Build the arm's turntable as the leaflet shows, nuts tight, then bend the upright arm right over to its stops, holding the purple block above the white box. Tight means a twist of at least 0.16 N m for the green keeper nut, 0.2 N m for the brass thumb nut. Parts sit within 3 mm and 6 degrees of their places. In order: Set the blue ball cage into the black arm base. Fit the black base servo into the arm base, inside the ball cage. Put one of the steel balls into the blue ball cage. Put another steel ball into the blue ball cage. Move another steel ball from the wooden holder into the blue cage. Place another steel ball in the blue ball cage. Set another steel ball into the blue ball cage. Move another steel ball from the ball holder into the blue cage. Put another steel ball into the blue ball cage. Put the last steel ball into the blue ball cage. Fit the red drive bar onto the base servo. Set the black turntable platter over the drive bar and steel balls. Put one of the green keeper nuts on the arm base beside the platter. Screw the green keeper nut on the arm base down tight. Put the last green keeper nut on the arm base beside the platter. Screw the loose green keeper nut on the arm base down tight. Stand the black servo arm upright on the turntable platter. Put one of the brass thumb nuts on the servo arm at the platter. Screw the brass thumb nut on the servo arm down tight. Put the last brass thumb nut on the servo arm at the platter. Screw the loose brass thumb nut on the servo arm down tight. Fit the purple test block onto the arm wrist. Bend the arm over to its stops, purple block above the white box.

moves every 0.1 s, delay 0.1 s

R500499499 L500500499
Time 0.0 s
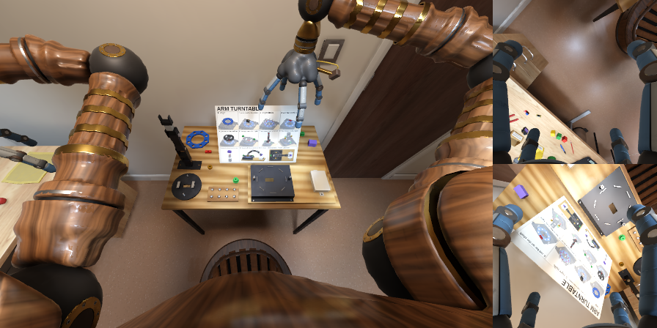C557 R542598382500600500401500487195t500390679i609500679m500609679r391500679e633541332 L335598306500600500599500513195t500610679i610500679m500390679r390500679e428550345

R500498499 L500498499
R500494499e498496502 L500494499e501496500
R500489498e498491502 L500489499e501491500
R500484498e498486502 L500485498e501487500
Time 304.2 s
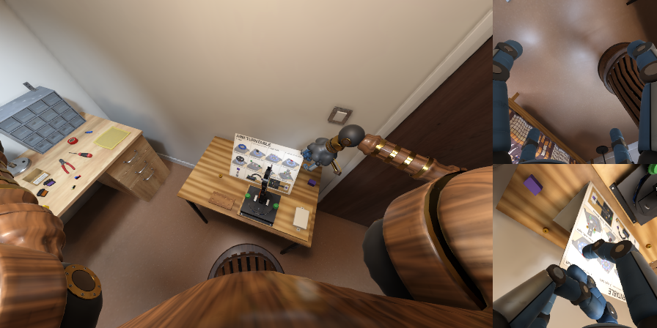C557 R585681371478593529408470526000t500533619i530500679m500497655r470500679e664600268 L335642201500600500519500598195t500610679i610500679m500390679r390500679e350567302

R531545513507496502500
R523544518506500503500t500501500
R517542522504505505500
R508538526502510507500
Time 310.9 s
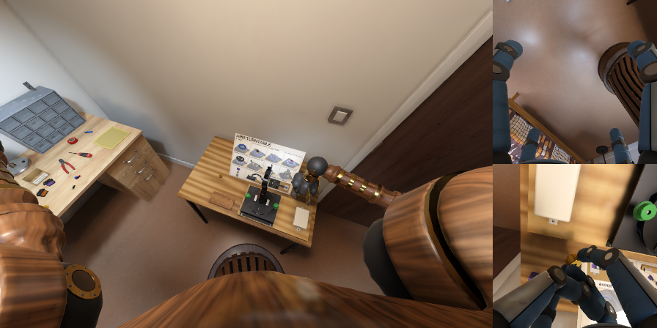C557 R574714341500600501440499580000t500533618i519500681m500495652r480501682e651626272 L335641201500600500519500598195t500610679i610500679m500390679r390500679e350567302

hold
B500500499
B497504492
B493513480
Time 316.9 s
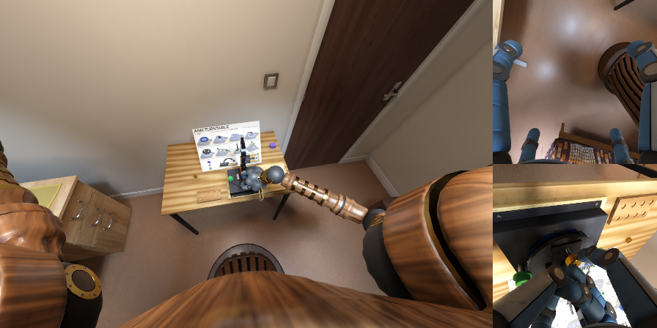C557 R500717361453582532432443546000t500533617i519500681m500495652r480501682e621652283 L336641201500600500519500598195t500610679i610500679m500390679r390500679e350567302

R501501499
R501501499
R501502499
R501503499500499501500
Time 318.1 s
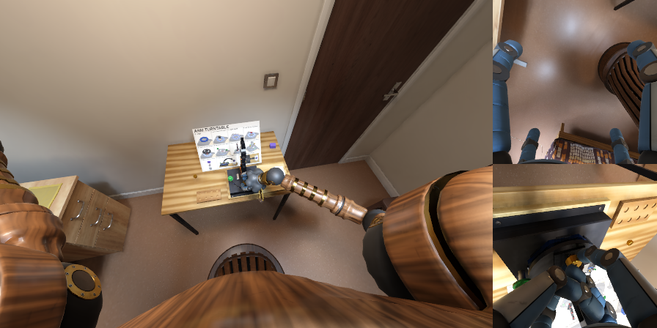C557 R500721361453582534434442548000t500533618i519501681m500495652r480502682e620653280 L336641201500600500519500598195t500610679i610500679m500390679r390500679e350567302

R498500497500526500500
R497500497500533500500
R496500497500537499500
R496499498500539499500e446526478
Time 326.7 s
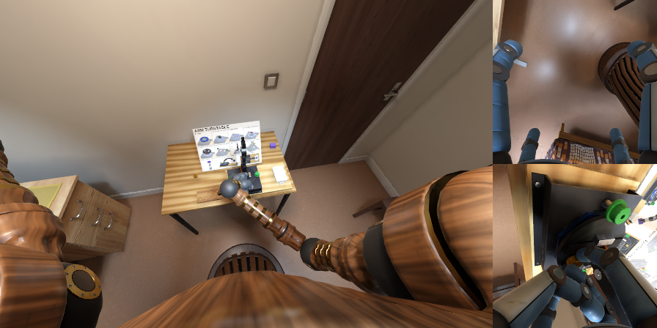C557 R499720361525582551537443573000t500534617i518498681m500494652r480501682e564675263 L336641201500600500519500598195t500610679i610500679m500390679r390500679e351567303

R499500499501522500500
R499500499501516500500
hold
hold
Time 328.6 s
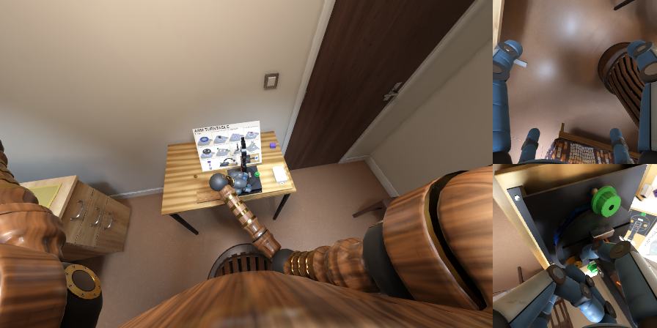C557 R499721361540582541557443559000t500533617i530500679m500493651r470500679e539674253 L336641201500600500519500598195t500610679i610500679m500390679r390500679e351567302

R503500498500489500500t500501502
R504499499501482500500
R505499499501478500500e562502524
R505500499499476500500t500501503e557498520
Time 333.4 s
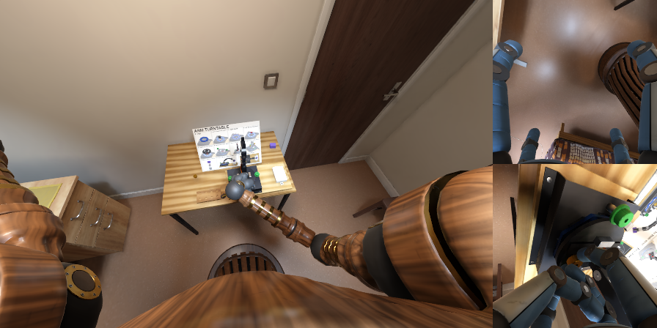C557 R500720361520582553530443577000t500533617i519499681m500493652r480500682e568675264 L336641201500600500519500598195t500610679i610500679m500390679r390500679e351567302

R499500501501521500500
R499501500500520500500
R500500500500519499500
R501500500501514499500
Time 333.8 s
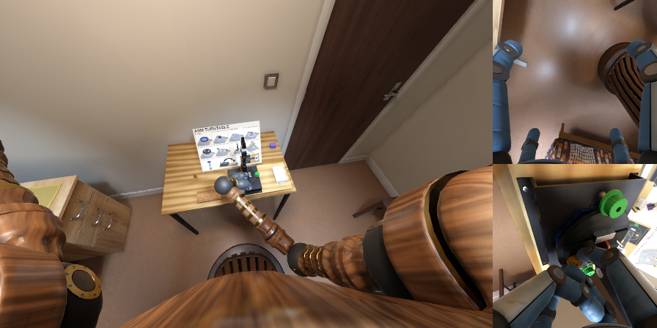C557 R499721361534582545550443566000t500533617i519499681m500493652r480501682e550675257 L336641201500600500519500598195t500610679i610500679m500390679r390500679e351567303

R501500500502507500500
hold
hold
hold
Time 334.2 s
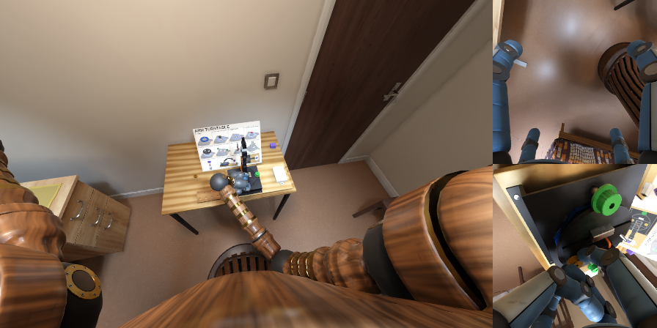C557 R500721361540582541558443558000t500533617i519500681m500493652r480501682e539674253 L336641201500600500519500598195t500610679i610500679m500390679r390500679e351567303

Rt500501502i507500500r493500500
Rt500501503
R502500500500500500500r493500500
R502499500t500501504i507500500r494500500
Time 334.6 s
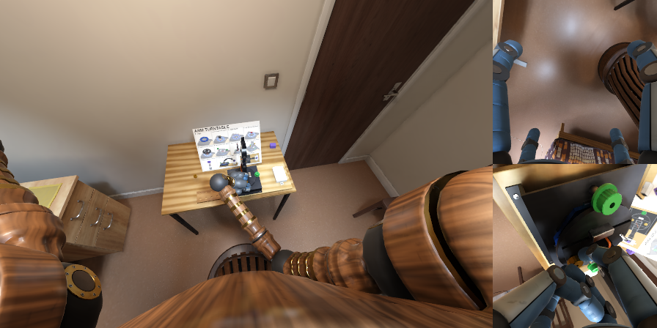C557 R499721361540582541558442558000t500533617i523500681m500493652r477501681e538674253 L336641201500600500519500598195t500610679i610500679m500390679r390500679e351567303

Rt500501505r497499499
Ri503500499r498499499
Ri501500499r499499498
Rt500501502
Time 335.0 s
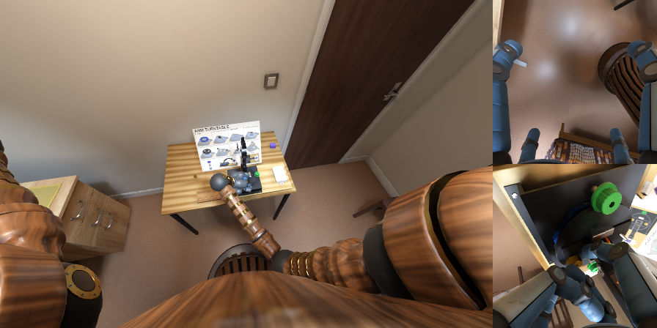C557 R500721361540582541558443558000t500533617i529500680m500494652r472500679e538674253 L336641201500600500519500598195t500610679i610500679m500390679r390500679e351567303

Ri501500499r499500499
hold
Rt500501503r499500500
Rt500501504
R501500499500499500500t500501505
R502500498500492500500
R503499498500485500500
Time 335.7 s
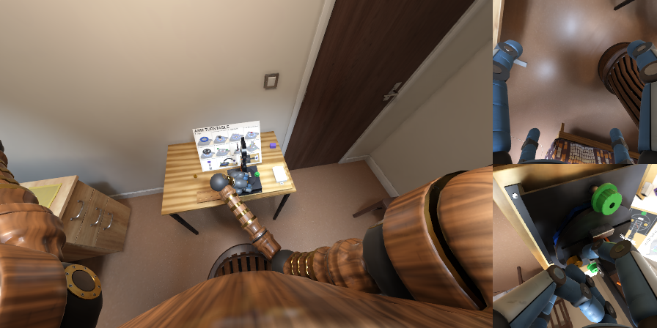C557 R499721361539582542556443559000t500533617i530500679m500493652r470500679e539674253 L336641201500600500519500598195t500610679i610500679m500390679r390500679e351567302

R504498499500482500500
R504499499500481500500t500501502e555500526
R504500499499479501500e550497519
R504500498499478501500e545496511
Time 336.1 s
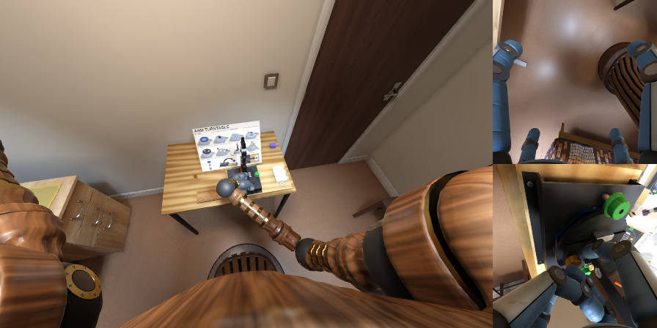C557 R500721361525581553535442574000t500533617i530500679m500493652r470500679e567675264 L336641201500600500519500598195t500610679i610500679m500390679r390500679e351567302

R504500497499478500500t500501503e540495505
R504500497499475500500t500501504e544492507
R505500498499470500500t500501505e555486514
R506500500499466501500e555484508
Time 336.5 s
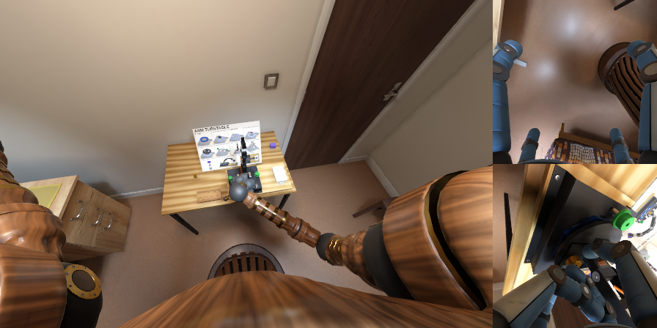C557 R500721361507582558509442581000t500533617i530500679m500493652r470500679e582672267 L336642201500600500519500598195t500610679i610500679m500390679r390500679e351567303

R506500501499463501500e551483502
R506500500500461501500e554476512
R505499500500461501500t500501502e557467528
R505499501499463501500e552461540
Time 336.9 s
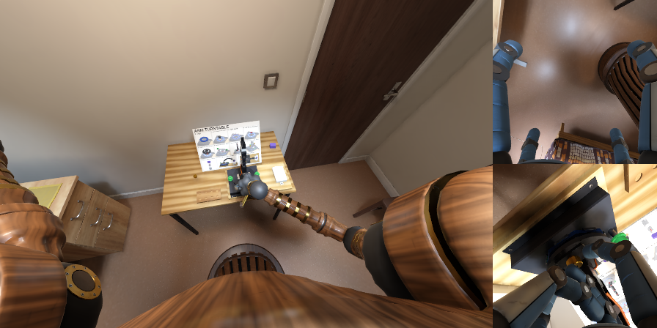C557 R501721361473582550459443571000t500533617i530500679m500494652r470500679e611661275 L336641201500600500519500598195t500610679i610500679m500390679r390500679e351567303

R505499503499465501500e544458546
R504498504499467501500t500501503e533463540
R504498503500470501500t500501504e525463540
R502498502500478502500t500501505e517467536
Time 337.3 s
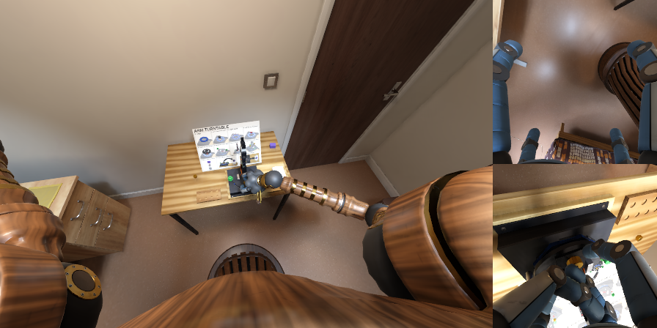C557 R501721361453582531430443544000t500533617i530500679m500494652r470500679e626645292 L336641201500600500519500598195t500610679i610500679m500390679r390500679e350567302

hold
R501498500499497501500
hold
Rt500501502
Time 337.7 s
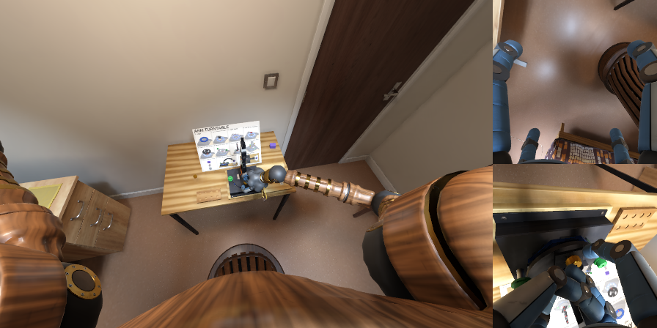C557 R501721361449582526427443538000t500533617i530500679m500494652r470500679e628640297 L336642201500600500519500598195t500610679i610500679m500390679r390500679e350567302

Rt500500502
Ri493500500r507500500
Rt500501503
Ri493500500m500492493r507500500
Rt500502504i493500500r507500500
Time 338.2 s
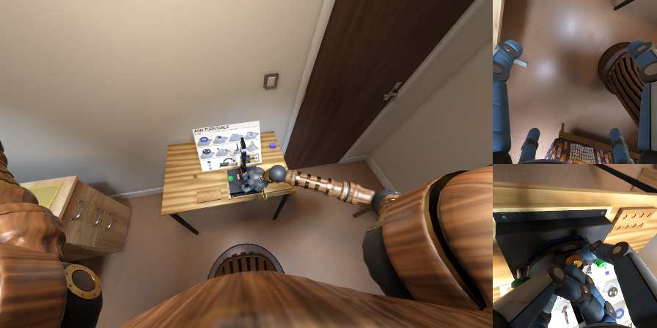C557 R501721361449582526427443538000t500533617i526500679m500493651r475500679e628640297 L336642201500600500519500598195t500610679i610500679m500390679r390500679e350567302

Rt500501505i493500500r507500500
Ri492500499r508500499
Rt500501505i491501498r509500498
Rt500501502i490501497r511499496
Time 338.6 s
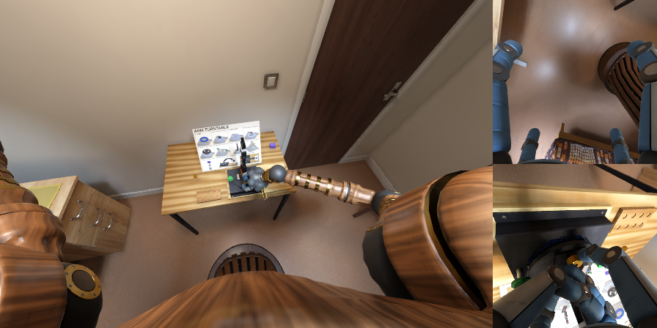C557 R501721361449582526427443538000t500533617i520500681m500493652r480500681e628640297 L336642201500600500519500598195t500610679i610500679m500390679r390500679e350567302

Ri489500496
hold
Rt500501503
Rt500501504r511499495
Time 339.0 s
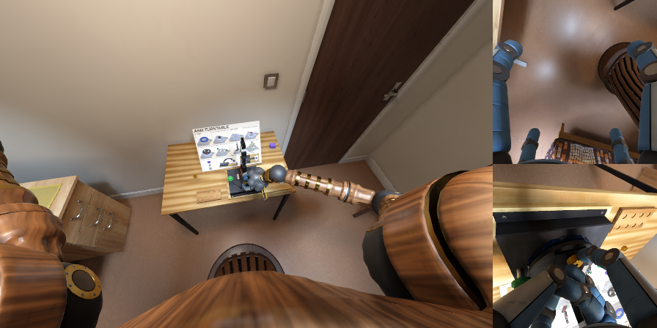C557 R501721361449582526427443538000t500533617i520501682m500493651r481501681e628640297 L336642201500600500519500598195t500610679i610500679m500390679r390500679e350567302

hold
R501501499501504500500
R500501498501512500500
R499501496500521500500
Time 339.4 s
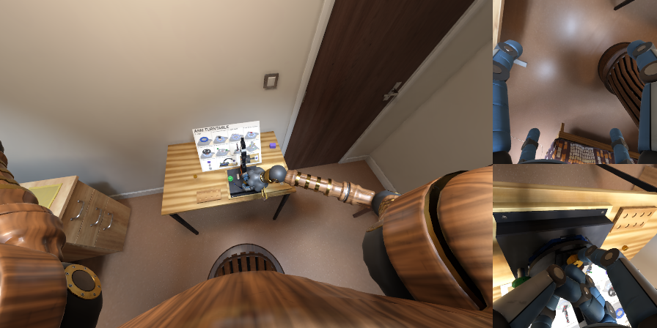C557 R501721361450582528428443539000t500533617i520501682m500493651r481501681e628641295 L336642201500600500519500598195t500610679i610500679m500390679r390500679e350567302

R498501496500528500500
R497501496500532500500
R497501497500536499500
R496500498500539499500
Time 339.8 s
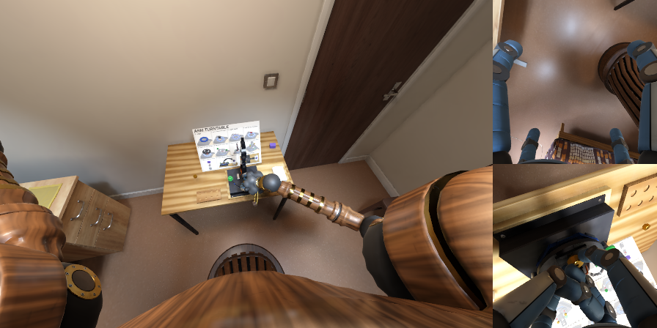C557 R501721361466582546453442567000t500533617i520501682m500493651r481502681e611661272 L336642201500600500519500598195t500610679i610500679m500390679r390500679e350567302

R495500498500541499500e440530479
R495500499501543499500e443522499
R496500499501540499500e447515509
R497500500500535499500e447513504
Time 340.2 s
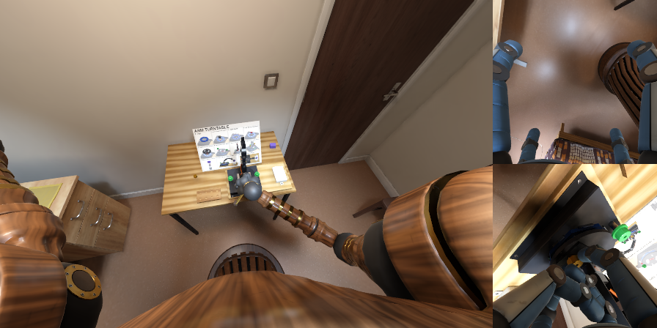C557 R500721361494582557493443582000t500533616i520500681m500493651r481501681e594669267 L336642201500600500519500598195t500610679i610500679m500390679r390500679e351567303

R498500500500531499500
R498501500500527499500
R498500500501524499500
R499500500501522500500
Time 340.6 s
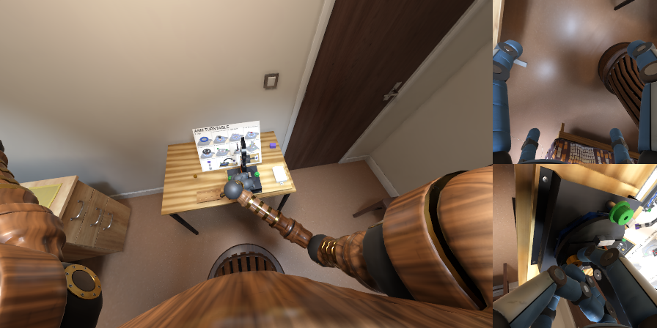C557 R500721361520582553530443577000t500533617i519500681m500493651r481500681e571674265 L336641201500600500519500598195t500610679i610500679m500390679r390500679e351567302

R499501500500521500500
R499501500500521499500e434496476
R500500500501517499500e441493479
R500500499501509499500
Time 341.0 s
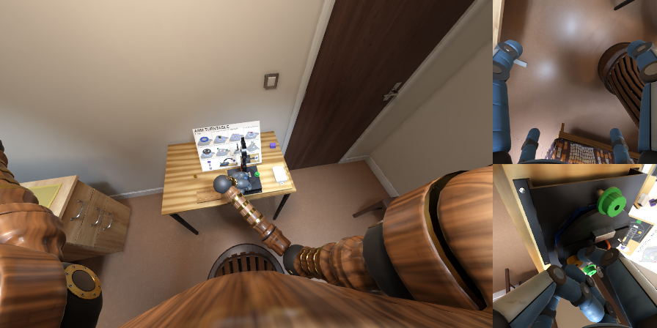C557 R499721361536582544553443563000t500533617i519500681m500493651r481501681e546675256 L336641201500600500519500598195t500610679i610500679m500390679r390500679e351567303

R501501499
hold
hold
Rt500501502i507500500r493500500
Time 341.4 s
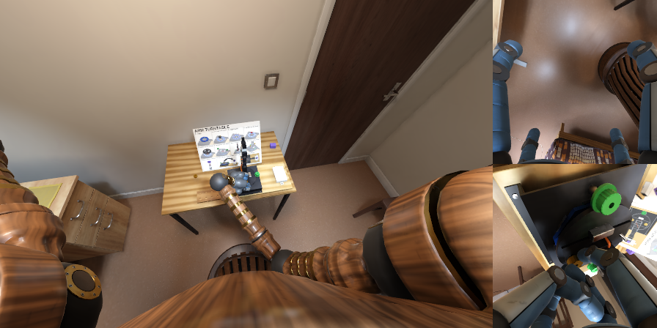C557 R500721361540582541557442558000t500533617i519500681m500493651r481501681e538674253 L336641201500600500519500598195t500610679i610500679m500390679r390500679e351567303

hold
Rt500501503i507500500r493500500
Rt500501504i507500500r493500500
Ri505500499r495499499
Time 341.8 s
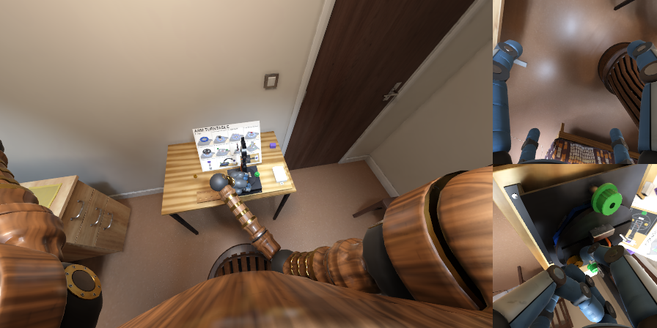C557 R500721361541582541557442558000t500533617i525500681m500493651r475501681e538674253 L336641201500600500519500598195t500610679i610500679m500390679r390500679e351567303

Rt500501505i503500499r497499499
Ri501500499r499499499
hold
Rt500501502
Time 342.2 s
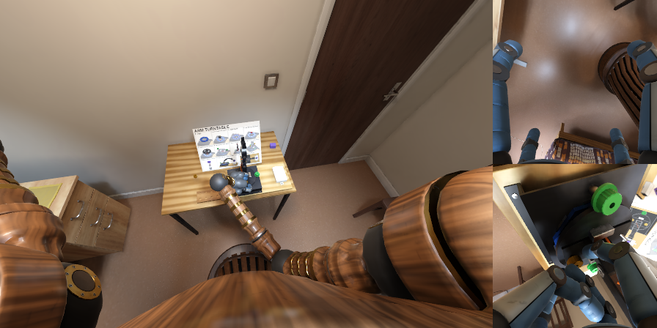C557 R500721361540582541557442558000t500533617i529500679m500493651r471500680e538674253 L336641201500600500519500598195t500610679i610500679m500390679r390500679e351567302

Ri500500499
Rr500500499
Rt500501503
R502499499500499500500t500501504i501500500
R502499498500492501500
R503499498500485501500t500501505
R504499499500481500500e559504526
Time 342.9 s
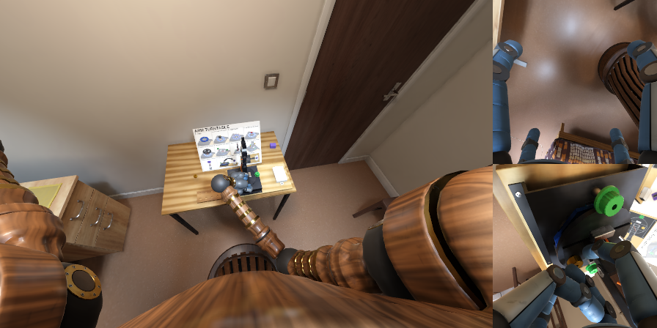C557 R500721361537582544553442563000t500533616i530500679m500493651r471500679e543674254 L336642201500600500519500598195t500610679i610500679m500390679r390500679e352567303

R504500499500478500500e559500525
R505500498499477500500t500501502e553497517
R505500497499477501500e546495508
R503500497499475501500e544494504
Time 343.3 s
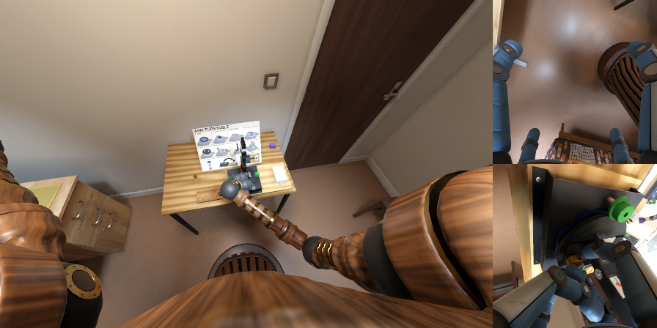C557 R500721361518581555526442577000t500533617i530500679m500493651r471500679e574674265 L336641201500600500519500598195t500610679i610500679m500390679r390500679e351567302

R504500498499471500500t500501503
R505500499500467500500t500501504e558484516
R506499500500465501500e558480513
R507499501499464501500t500501505e557475517
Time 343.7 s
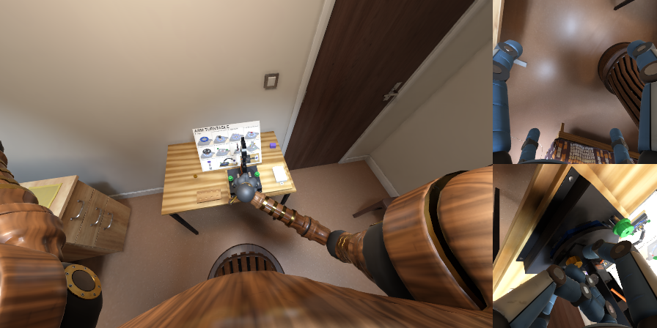C557 R500721361496581558493442581000t500533616i530500679m500493651r471500679e591670269 L336641201500600500519500598195t500610679i610500679m500390679r390500679e351567302

R506499501499463501500e557468527
R505500501499463501500e554463536
R504500502500464501500t500501502e546461539
R504499503500466501500e537461538
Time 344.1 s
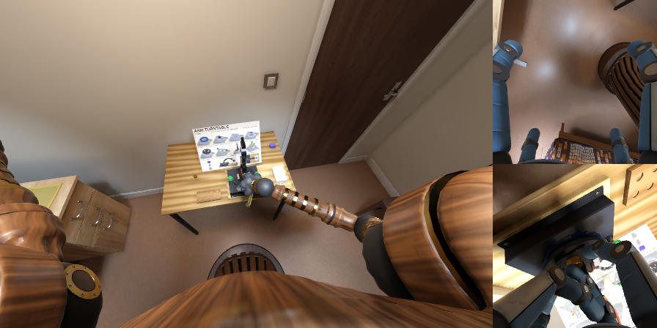C557 R501721361464582545447443563000t500533617i530500679m500493652r471500679e619653284 L336641201500600500519500598195t500610679i610500679m500390679r390500679e350567302

R504498502499468501500e529459541
R504498503499471501500t500501503e524455548
R503498502500482501500t500501504e514466538
R502498502500493501500
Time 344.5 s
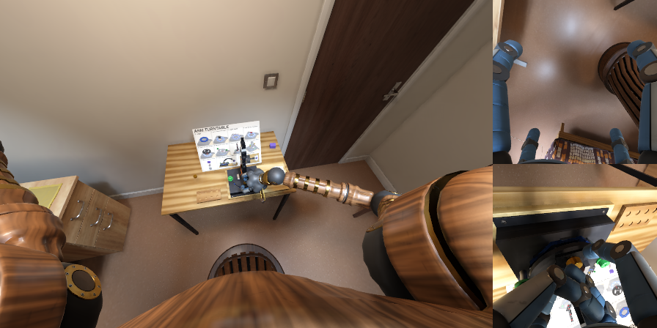C557 R501721361450582528428443539000t500533617i530500679m500493651r471500679e628638300 L336641201500600500519500598195t500610679i610500679m500390679r390500679e350567302

Rt500501505
R501499499
hold
Rt500501502
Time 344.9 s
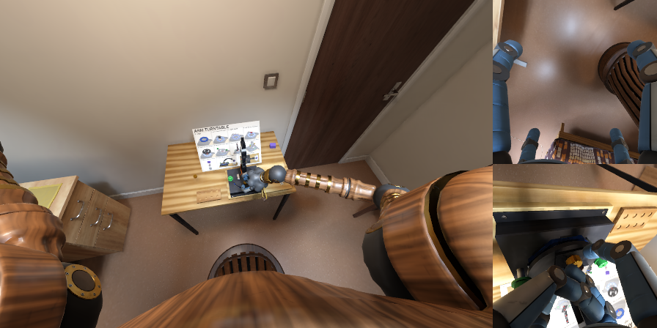C557 R501721361449582527427443538000t500533617i530500679m500493652r471500679e629636301 L336641201500600500519500598195t500610679i610500679m500390679r390500679e350567302

Ri493500500r507500500
hold
Rt500501503i493500500r507500500
Rt500501504i493500500r507500500
Ri493500500r507500500
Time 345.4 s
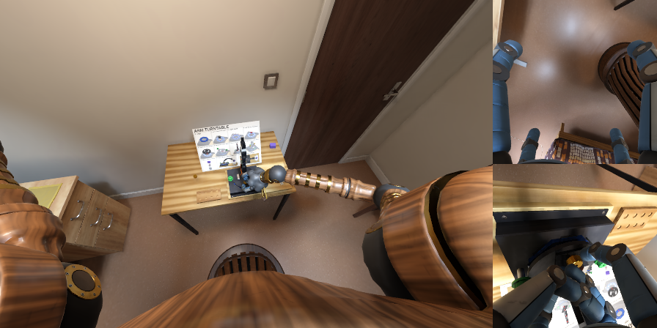C557 R501721361449582527427443538000t500533617i524500679m500493651r477500679e629636301 L336641201500600500519500598195t500610679i610500679m500390679r390500679e350567302

Rt500501505i492500499r508500499
Ri491499498r508500499
Ri490499497r509500497
Rt500501502i489499496r510500496
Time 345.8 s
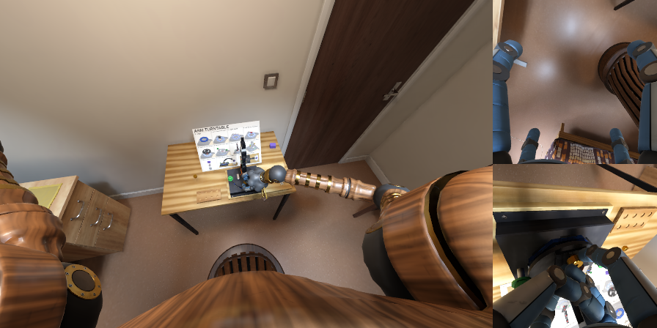C557 R501721361449582527427443538000t500533617i521501681m500493652r480500681e629636301 L336641201500600500519500598195t500610679i610500679m500390679r390500679e350567302

hold
hold
R500500498500508501500t500501503
R499500497499517501500
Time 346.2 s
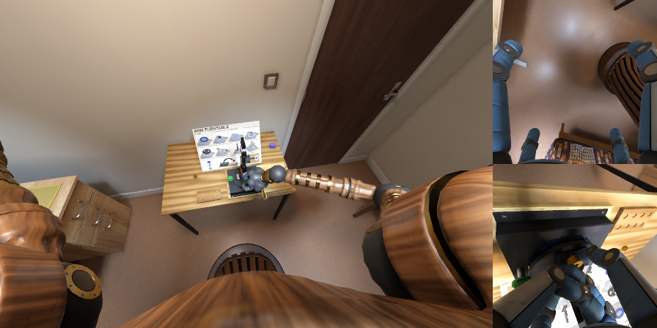C557 R501721361450582528428443539000t500533617i520500682m500493651r481500681e628639298 L336641201500600500519500598195t500610679i610500679m500390679r390500679e350567302

R498501496500524500500e479539460
R498501496500530499500e469543455
R498500497500534500500
R497500498500536500500e452541460
